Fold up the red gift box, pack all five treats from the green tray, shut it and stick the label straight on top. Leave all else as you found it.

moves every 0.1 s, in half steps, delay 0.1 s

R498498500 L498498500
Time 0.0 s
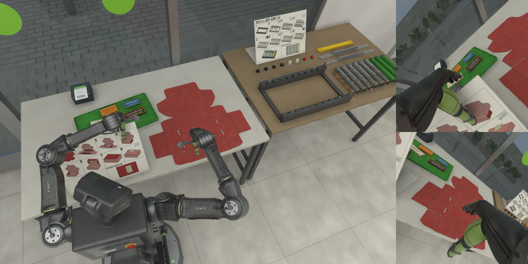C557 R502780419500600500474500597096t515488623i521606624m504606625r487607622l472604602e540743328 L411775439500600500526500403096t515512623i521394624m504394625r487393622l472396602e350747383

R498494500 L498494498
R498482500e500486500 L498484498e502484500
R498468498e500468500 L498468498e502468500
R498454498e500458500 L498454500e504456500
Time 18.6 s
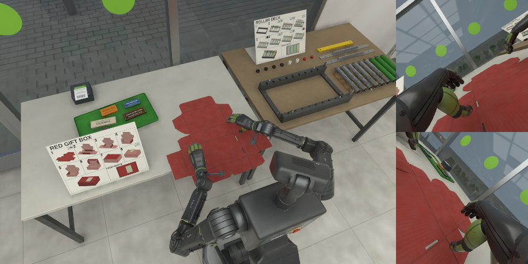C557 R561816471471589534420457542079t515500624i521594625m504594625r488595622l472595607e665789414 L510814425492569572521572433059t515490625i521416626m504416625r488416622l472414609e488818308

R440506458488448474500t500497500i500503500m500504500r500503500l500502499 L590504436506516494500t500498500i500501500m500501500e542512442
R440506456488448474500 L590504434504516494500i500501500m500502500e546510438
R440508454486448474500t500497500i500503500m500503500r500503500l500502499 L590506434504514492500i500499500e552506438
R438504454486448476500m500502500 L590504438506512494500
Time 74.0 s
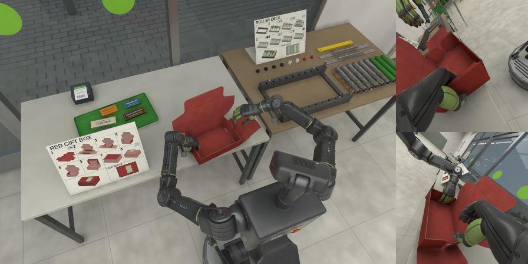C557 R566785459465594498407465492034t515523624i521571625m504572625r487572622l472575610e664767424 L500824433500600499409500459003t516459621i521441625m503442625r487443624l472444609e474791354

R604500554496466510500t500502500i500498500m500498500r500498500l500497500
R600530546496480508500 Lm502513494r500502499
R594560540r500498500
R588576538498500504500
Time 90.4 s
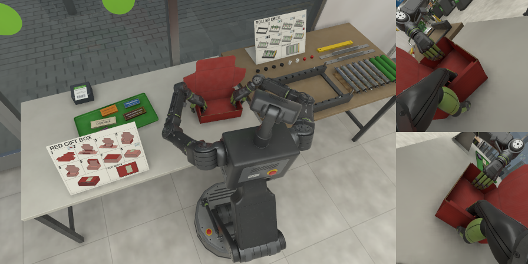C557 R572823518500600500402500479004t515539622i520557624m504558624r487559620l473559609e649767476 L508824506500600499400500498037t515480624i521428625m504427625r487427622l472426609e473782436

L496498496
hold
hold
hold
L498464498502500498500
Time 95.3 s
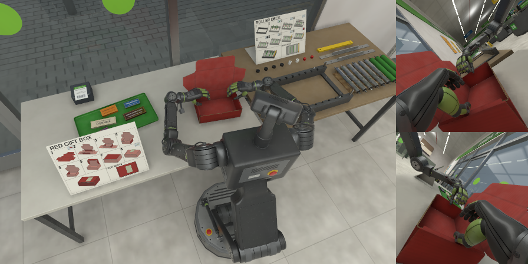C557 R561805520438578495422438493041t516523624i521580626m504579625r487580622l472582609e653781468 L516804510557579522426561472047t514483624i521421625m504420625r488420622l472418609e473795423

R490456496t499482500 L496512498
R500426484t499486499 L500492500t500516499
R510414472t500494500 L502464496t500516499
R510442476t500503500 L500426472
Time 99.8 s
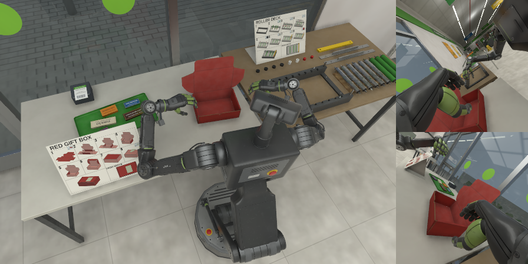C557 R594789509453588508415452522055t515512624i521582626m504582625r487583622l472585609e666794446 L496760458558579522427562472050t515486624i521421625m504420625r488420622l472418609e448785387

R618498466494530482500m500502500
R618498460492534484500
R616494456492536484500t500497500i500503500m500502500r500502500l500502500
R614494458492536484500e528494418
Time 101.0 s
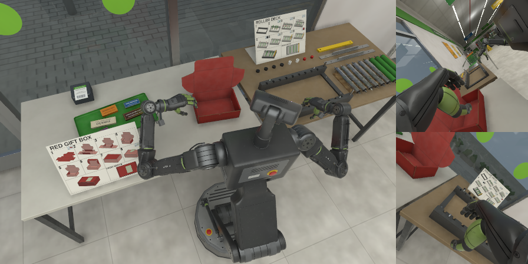C557 R666789479491598518462480590070t515504624i521589626m504589625r487590622l473591608e680794395 L496760458558579522427562472050t515486624i521421625m504420625r488420622l472418609e448785387

R586508424494554498500r500501500l500502499
R582508424494556498500
R582508428492556500500
R580508432492556500500
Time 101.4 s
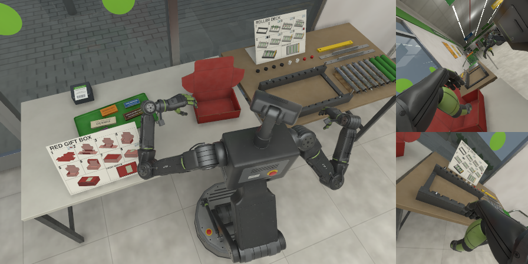C557 R684790463499599516501484599073t514503624i521590626m504591625r487591622l473592608e673797381 L496760458558579522427562472050t515486624i521421625m504420625r488420622l472418609e448785387

R578508432494554500500t501497500i500503500m500502500r500502500l499503499
R580512430494554500500
R578514432494552500500t500498500m500502500r500502500
R550510456496534500500
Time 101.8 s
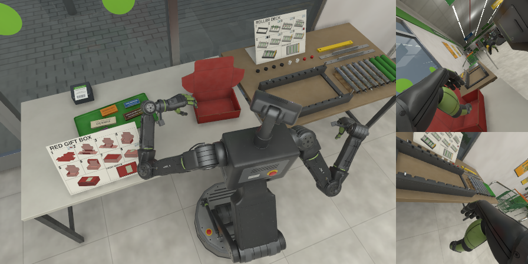C557 R702792448504599511539488591077t515501624i521593626m504593625r487593622l472595607e667798373 L496760458558579522427562472050t515486624i521421625m504420625r488420622l472418609e448785387

R518506484
Rl501499501
R498502502
Rl500499500
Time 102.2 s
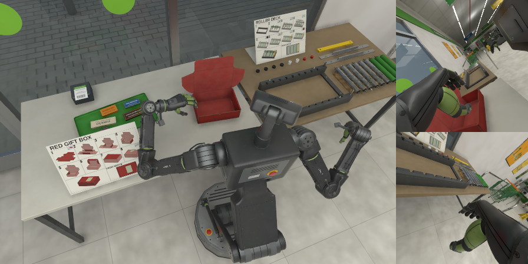C557 R706793444505599510548489587078t515500624i521593626m504593625r487594622l472595607e665798371 L496760458558579522427562472050t515486624i521421625m504420625r488420622l472418609e448785387

hold
R498500504
R498502506
hold
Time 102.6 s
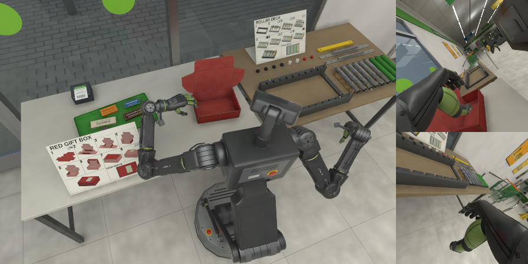C557 R706793445505599510548489587078t515500624i521593626m504593625r487594622l473591608e665798371 L496760458558579522427562472050t515486624i521421625m504420625r488420622l472418609e448785387

hold
hold
B499502504
B498508514
B496516528
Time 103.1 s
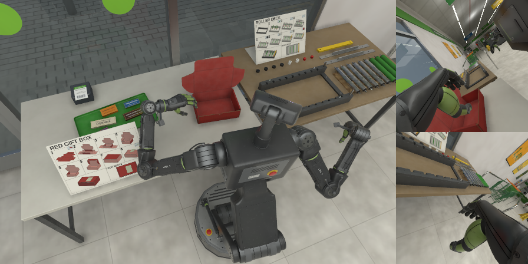C557 R705794445505599510548489587078t515500624i521593626m504593625r487594622l473591608e665798371 L496760458558579522427562471050t515486624i521421625m504420625r488420622l472418609e447785387

R492496500500500498500 B494524541
B492531553
B490537562
B488541570
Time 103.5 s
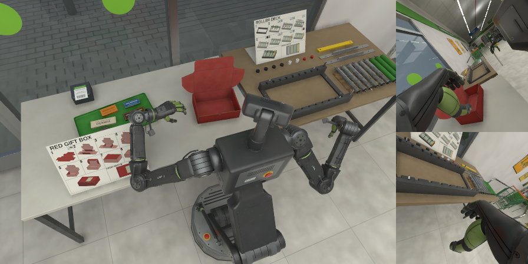C557 R685794458504599510535489593078t515500624i521593626m504593625r487594622l473591608e653798380 L476760441554579530431562462050t515486624i521421625m504420625r488420622l472418609e436785360

B487542574
B487543576
B487542574
B488540569
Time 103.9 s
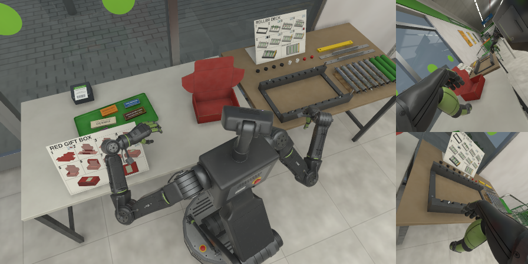C557 R654794470502599511517489598078t515500624i521593626m504593625r487594622l473591608e640798386 L453760413547579540440562449050t515486624i521421625m504420625r488420622l472418609e430785330

B489536562
R502500502 B491531553
B493524542
B496517530
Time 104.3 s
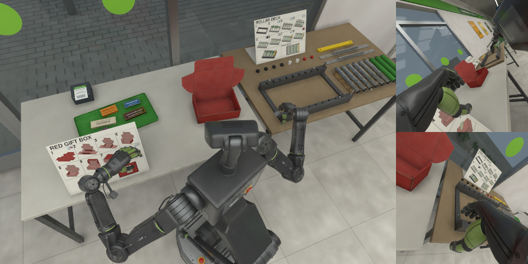C557 R623793475501599512498488599078t515500624i521593626m504593625r487594622l473591608e625798391 L435760382539578548451562439050t515486624i521421625m504420625r488420622l472418609e429785296

B498509515
B502503508
B508502513
B516506527
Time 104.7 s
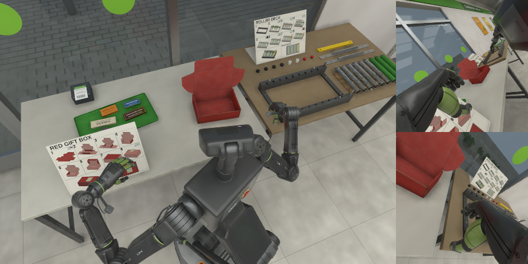C557 R613793476500599512492488599078t515500624i521593626m504593625r487594622l473591608e620798392 L431760372536578550454562436050t515486624i521421625m504420625r488420622l472418609e429785286

B523510541
B529514553
B534516562
B538518570
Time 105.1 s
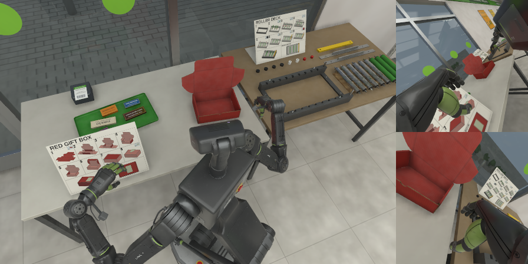C557 R589794488498599511481489598078t515500624i521593626m504593625r487594622l473591608e605798405 L420760364530579554462562431050t515486624i521421625m504420625r488420622l472418609e428785278

B540519574
B540520576
B540519574
B538518571
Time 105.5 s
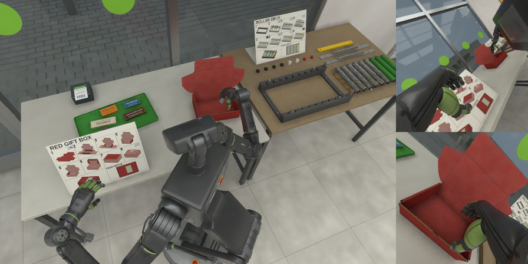C557 R540794502496599510461489591078t515500624i521593626m504593625r487594622l473591608e574798424 L402760344518579559478562425050t515486624i521421625m504420625r488420622l472418609e428785262

B535516564
B530514555
B524511544
B517508532
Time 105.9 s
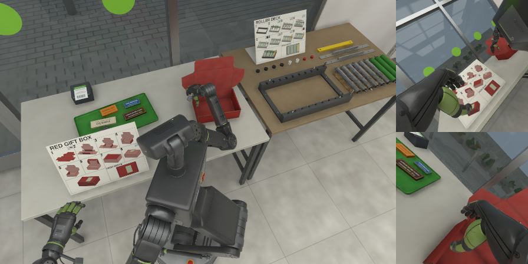C557 R495794505494599510444489582078t515500624i521593626m504593625r487594622l473591608e543798435 L389760323506579562493562422050t515486624i521421625m504420625r488420622l472418609e431785248

B510504518
hold
hold
hold
